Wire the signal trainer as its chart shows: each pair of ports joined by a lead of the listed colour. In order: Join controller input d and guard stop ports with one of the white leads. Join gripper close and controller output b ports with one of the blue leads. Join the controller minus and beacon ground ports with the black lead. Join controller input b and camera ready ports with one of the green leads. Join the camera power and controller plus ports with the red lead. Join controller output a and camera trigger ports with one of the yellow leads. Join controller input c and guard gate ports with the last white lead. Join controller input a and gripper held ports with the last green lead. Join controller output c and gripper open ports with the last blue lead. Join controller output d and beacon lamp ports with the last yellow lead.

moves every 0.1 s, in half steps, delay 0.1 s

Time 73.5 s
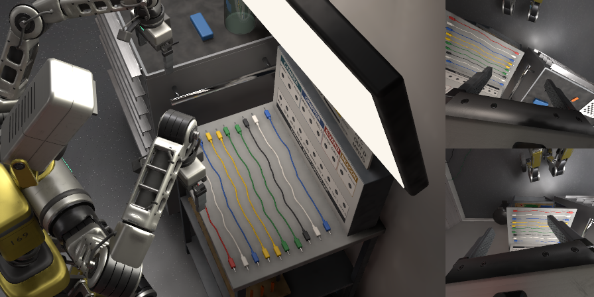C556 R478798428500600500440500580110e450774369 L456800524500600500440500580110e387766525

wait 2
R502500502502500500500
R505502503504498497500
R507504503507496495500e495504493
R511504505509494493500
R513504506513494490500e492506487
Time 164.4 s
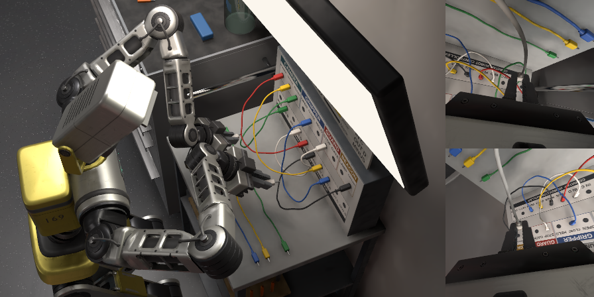C556 R531848465573567517478499598012e496793386 L510873516563567540446500584012e460793550

R584502535500474500500 L581502533500526500500
R584504535500482500500e514518510 L584502535500518500500e490526540
R581504533500488498500e515512522 L582502535500512500500e497536535
R573504530500492498500e514508528 L573502532500508498500
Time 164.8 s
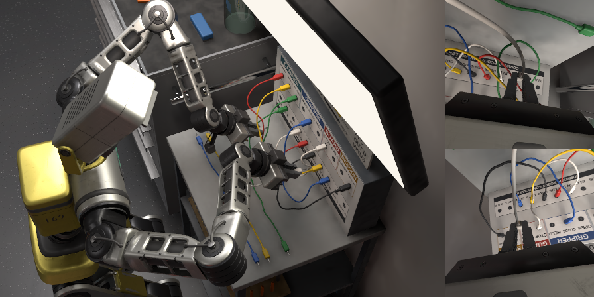C556 R549848473569567527464500593012e499797388 L528873523568567530459500591012e457798558

R560504526500496500500e514510526 L560502526
R543502516500498500500 L543502518500502500500
R528502510 L526500510
L511500505
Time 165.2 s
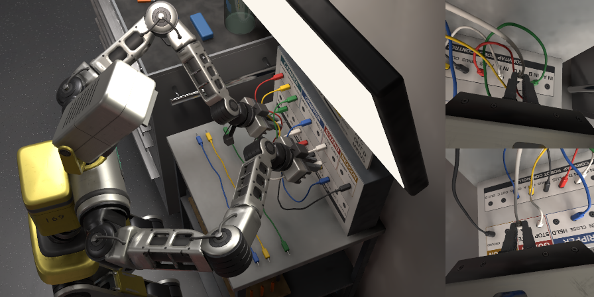C556 R558849477569567529461500592012e501798392 L537874528568567529461500592012e458801559

R502500502
L500500500
hold
R500502502
R501504504
R501504504500500502500 L502500500
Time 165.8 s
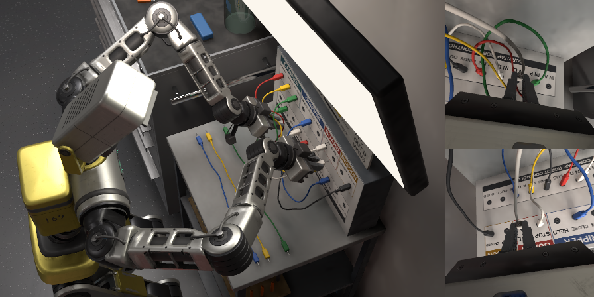C556 R559849477569567529461500592012e502799393 L538874528569567529461500592012e458801559

R507502505 L508500501498500500500
R513500506 L515500504
R517502508 L517500508
R519500507 L519500507e505516503
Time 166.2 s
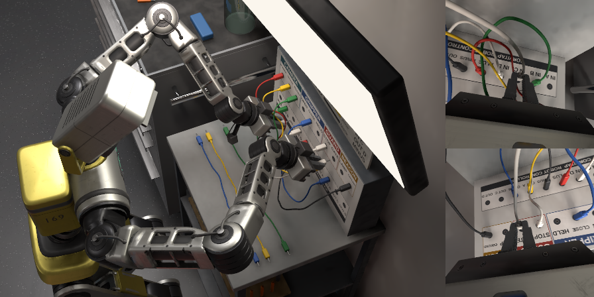C556 R561849478568567529461500592012e503799394 L540874529568567528461501592012e459802558

R519500507 L520500509e505524507
R521500509502498498500 L520502509502500498500e505520505
R526502510501498496500 L526502510e506514499
R528504512501500496500 L528502512502500498500
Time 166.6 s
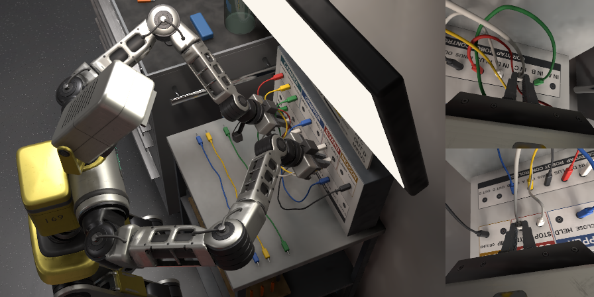C556 R564849480568567529461500592012e503800397 L543874530569567529461500592012e460805559

L526502510
R517502508
hold
hold
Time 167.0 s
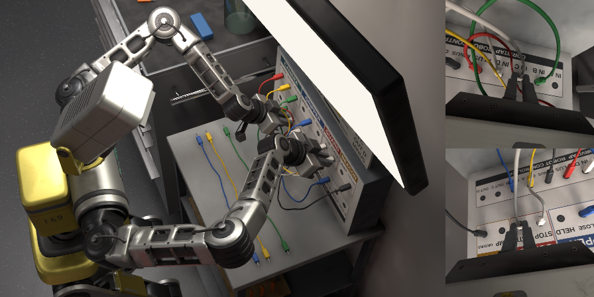C556 R566849480569567529461500592012e504801398 L545874531568567529461500592012e460806559

R507502503502498498500 L506500501
R496502499500498500500 L498500498498500500500
R494502499 L496500499
L496500499
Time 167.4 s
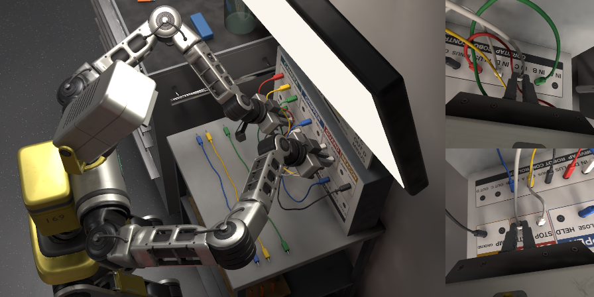C556 R566849480569567529461500592012e504801397 L545874531568567529461500592012e460806559

R496502499500500502500
hold
hold
R498502500498500502510 L498500498500500502510
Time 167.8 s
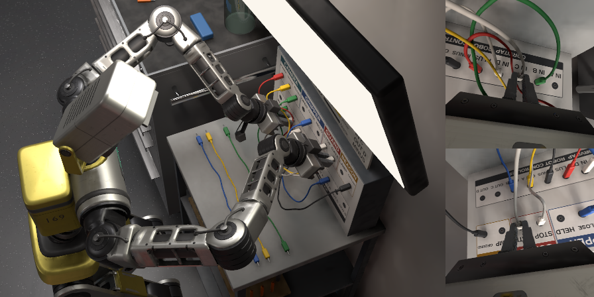C556 R566849480569567530461499592012e504801397 L545874531569567529461500592012e460806560

R500500500 L500500500
R496496501500500500500 L498496498
R492492497 L492492497
R478488489 L477484493
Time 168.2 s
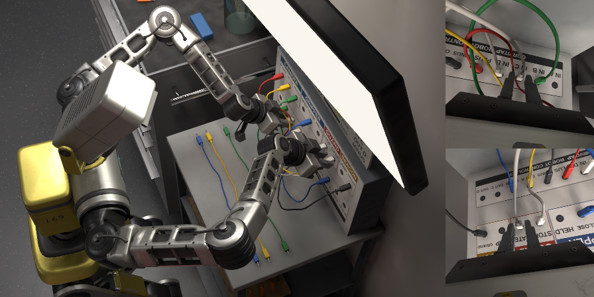C556 R565849480568567529461500592022e504801397 L545873530568567529461500592022e460806559

R463482483 L462480489
R446482475500504500500 L441476484500498500500
R433486467500506500500e479476465 L424478480500494500500
R422492461500510500500e477476465 L414488476500488500500
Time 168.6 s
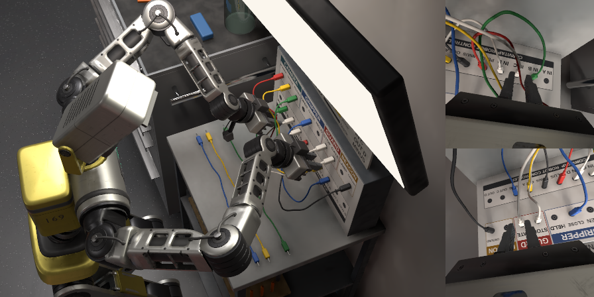C556 R556845476569567528463500593022e501798392 L534869528568567530460500592022e456802562

R413502456500516502500e478478471 L407500471500484500500
R409510456498522502500 L404510465500478500500
R409514456498528500500 L406518463500472500500
R419522457500532500500 L414524466500470500500
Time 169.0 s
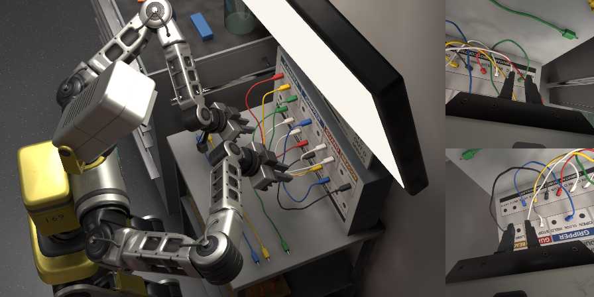C556 R537846466572567519475500597022e496793386 L514869521564567538448500585022e456798560

R434530459500532502500 L426526476500468500500e537506450
R456542464498534502500 L444526492500466502500
R479554465498536500500 L460528506500464502500
R497566468500536502500 L477532520500464502500
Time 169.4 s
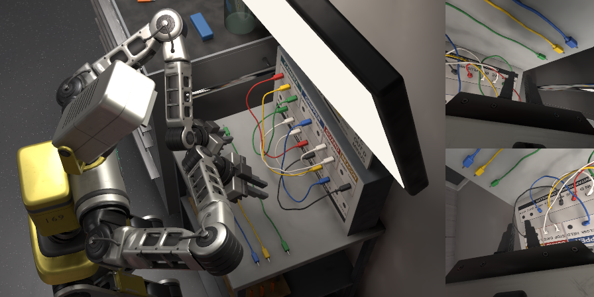C556 R524855457574567498503500600022e498792392 L499875517550567554426500568022e465801549

R510570470500536502500e523522545 L488530528500462500500
R516570471498538500500e525530547 L492530531500462500500
R516570473498538500500e528540538 L490530532500464500500
R516572471500538500500e525546535 L492530529500464500500
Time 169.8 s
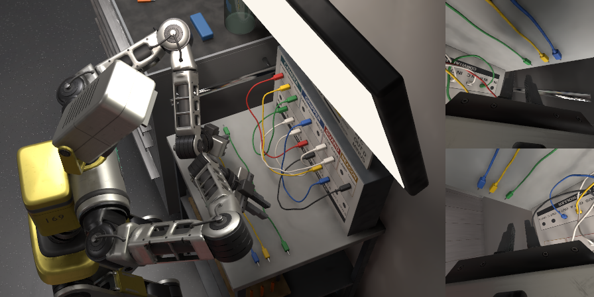C556 R527868451571567479528500596022e502796399 L496881523535567565412500547022e467806548

R516570471500536500500 L492528529500462500500
R516568473500536500500 L492528531500464500500
R517564475500536500500 L494526529500464500500
R515552480500536500500 L498522527500464500500
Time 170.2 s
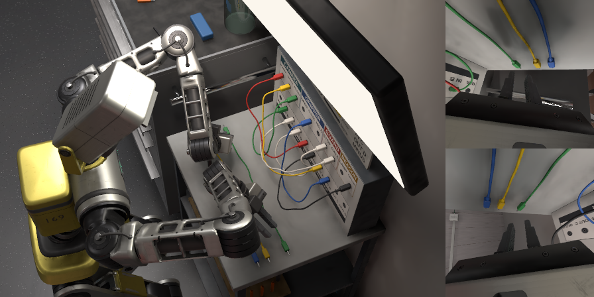C556 R530884445563567460553500585022e507807406 L495887530516567573402500521022e469812549

R516538486500536500500 L503518522500464500500
R517524494500538500500 L508512517500464500500
R518514499500538502500 L512508514500466500500
R518506501500536502500 L514506512500466500500
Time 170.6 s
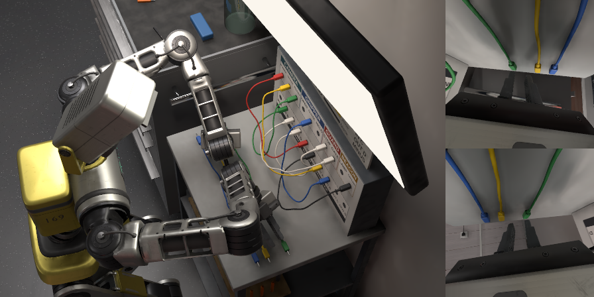C556 R535891442546567442578500563022e509816413 L496891535493567574401500490022e470818549

R518504501500534500500 L516506512498466500500e508504485
R516504502500532500500 L514504510500470500500e507492481
R514504502500528500500 L511502508500474500500
R510502501500520500500 L509502507500482500500
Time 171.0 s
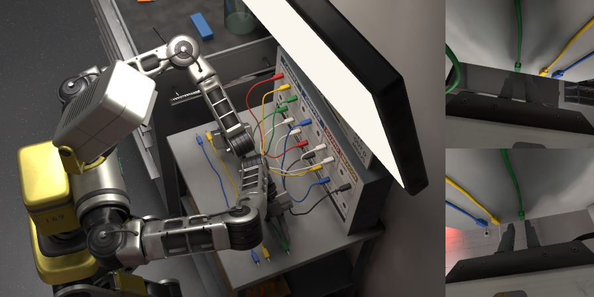C556 R538892443532567433590501544022e510820416 L499892537477567571405500469022e471819546

R506502501500512500500 L507502505500490500500
L502500502500496500500
hold
hold
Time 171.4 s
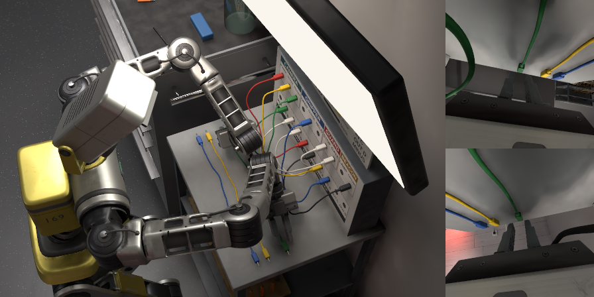C556 R539893443527567431593501537022e510822419 L500892538472567569407500462022e472820545

R502508498500500498500 L500510500
R502518498 L500520500
R502524498 L502524500
R502520498 L502522500
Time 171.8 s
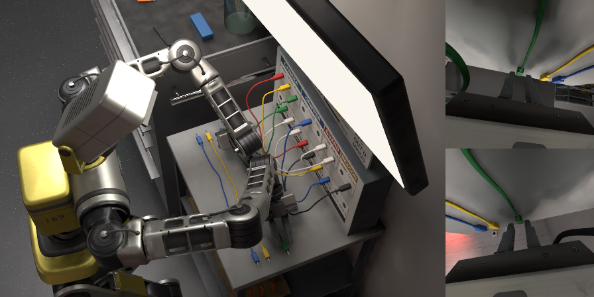C556 R539895443527567431593500537022e510823419 L500895538472567569407500462022e472821545

R502512500 L500514500
hold
hold
R500500500
R500500500500500498478 L500502502500500500478
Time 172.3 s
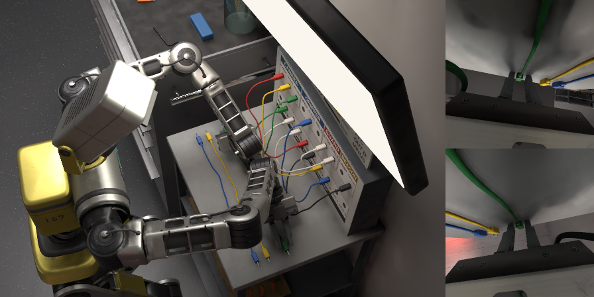C556 R540897442527567431593500537022e510825420 L500897537472567569407500462022e473823544

hold
hold
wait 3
R500498500 L498500500
R500492500 L498494500
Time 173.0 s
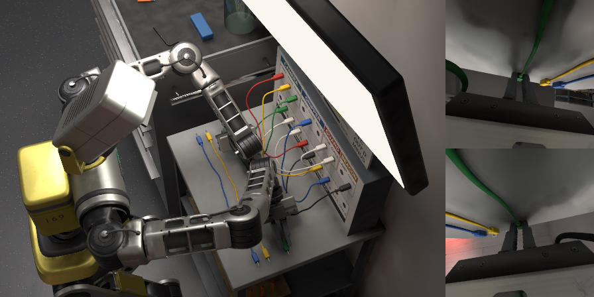C556 R540897442528567431593499537012e510824420 L500897538472567569407500462012e473823544

R498484498500498500500 L498486500
R494474499500494500500 L496474499500504500500
R492464497500490500500 L492466499500510500500
R488456500500482500500 L486464500500518500500
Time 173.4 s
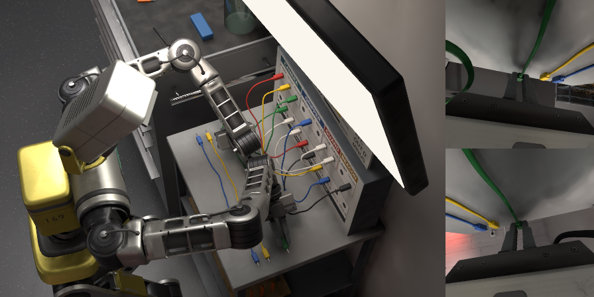C556 R539892442531567432591499541012e510820417 L499892537475567570406500466012e471819546

R484454502500474500500 L484468498500524500500
R480456505500468500500 L485472496500530500500
R479460507500466500500 L485474494502532500500
R480460513498464500500 L485474494502534500500
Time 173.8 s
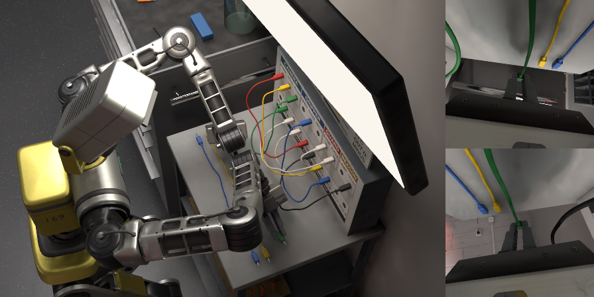C556 R535883443544567440581499558012e509814413 L496886537488567573401500484012e469814549

R478460517498464500500 L489476492500534502500
R476458528500464500500 L493478491500534502500
R473458536500462500500 L495480491500536500500
R472458546500462500500 L497484494500536500500
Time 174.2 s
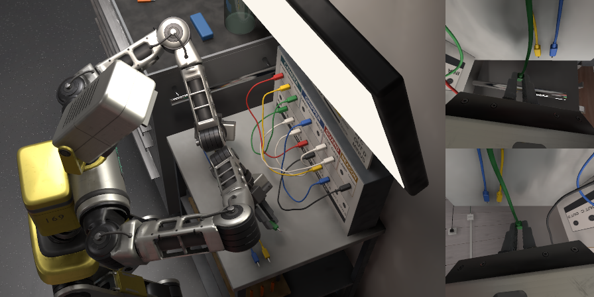C556 R529873449561566457559499581012e506804409 L493881535511567574401500514012e465806551

R471456555500464500500 L499486496500536500500
R470456559498464500500 L502486498500538500500
R470454559500464500500 L500486498500538500500
R470454561500464500500 L500486498500536500500
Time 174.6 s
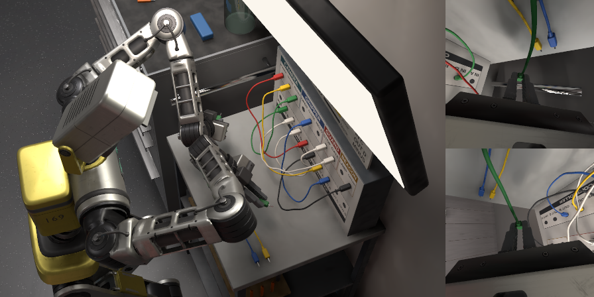C556 R523864460570566472537500593012e504799411 L493878534529567569408500539012e462803554

R470456561500462500500 L502486498500536500500
R472456561500462500500 L502486498500536500500e469476523
R474456558500462500500e484472504 L504486497500536500500e465476525
R488462556500464500500e488478498 L512488502500538500500
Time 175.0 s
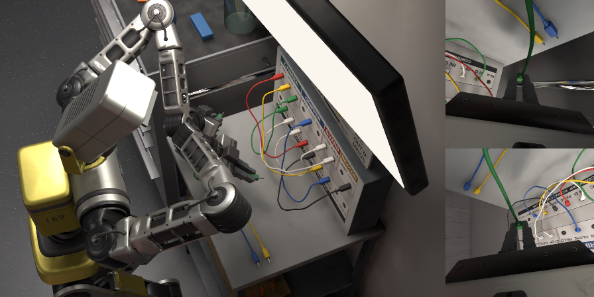C556 R517854473575566493509500600012e501793414 L494875534547567558422500563012e456798559

R508468553500464500500 L523490509500538500500
R535480546500464500500 L540494514500536500500e453516555
R556488540500464500500 L555498520500536500500e451542566
R572498538500468500500 L569502529500532500500e453556565
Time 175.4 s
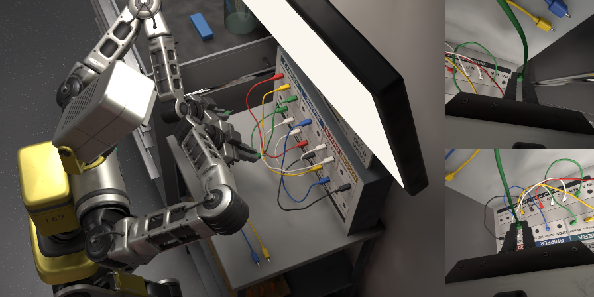C556 R520849484574566514482500598012e500790411 L500873536561567543443500582012e447797568

R582502537502472500500 L576502534500526500500e463552550
R585502532502480500500 L577502533500518500500
R583502531500488500500 L579502531500512498500
R573502530500492500500 L573502528500508498500
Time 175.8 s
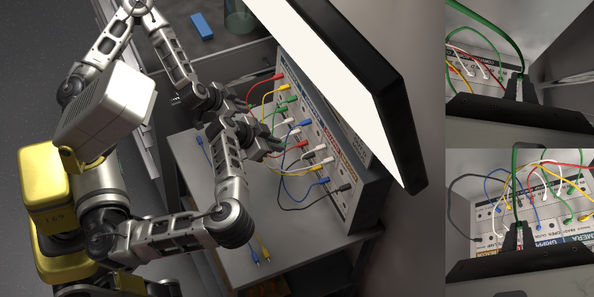C556 R538848492570567527464500593012e503796406 L517873543567567532458500591012e440807578

R560502526 L560500526500506500500
R545502516 L543500518
R528502510 L528500510
R513502504500498500500 L513500504
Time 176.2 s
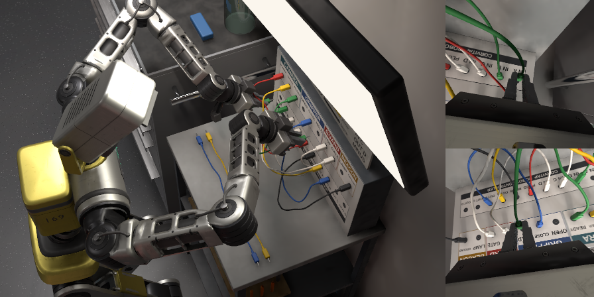C556 R550849497569567529462500592012e505800410 L529874548569567529461500592012e442809577

R502500502
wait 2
R500500500
hold
R504500501 L504500501
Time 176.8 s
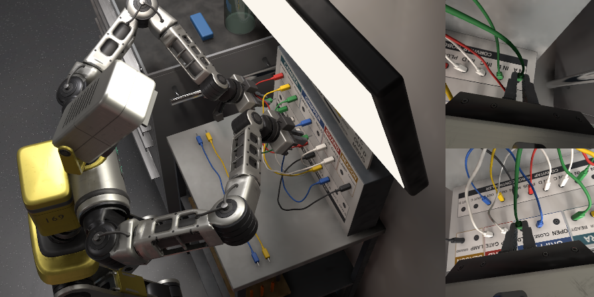C556 R551849497568567529461500592012e505800410 L529874548569567529461500592012e443809577

R513502506500502500500 L513500504
R518502510 L519502505
R518502510 L519502507
R519502507 L519500507
